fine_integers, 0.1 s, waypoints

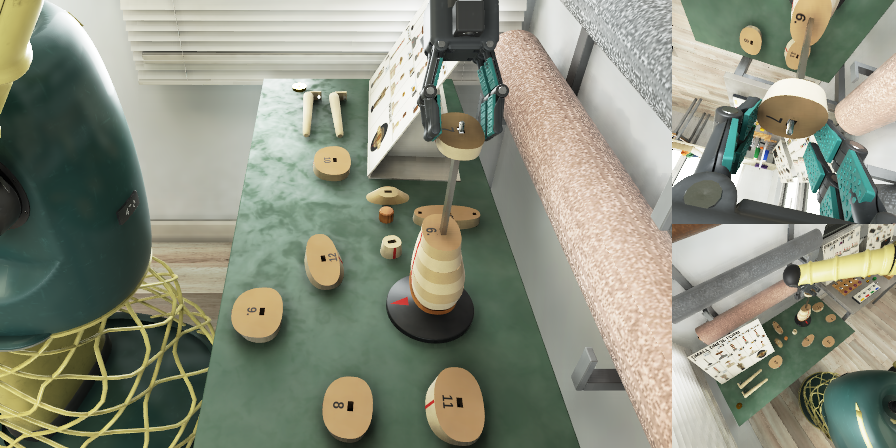R 699 -8 346, 16 -66 -73, 97 23 0, 57. Base. Camera 678 -607 698, -16 73 -66, 98 22 1
69906,-781,34641,15365,19500,-6037,5683,0,0,0

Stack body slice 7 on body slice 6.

69842,-817,33810,15363,19496,-6036,4248,1,5,0
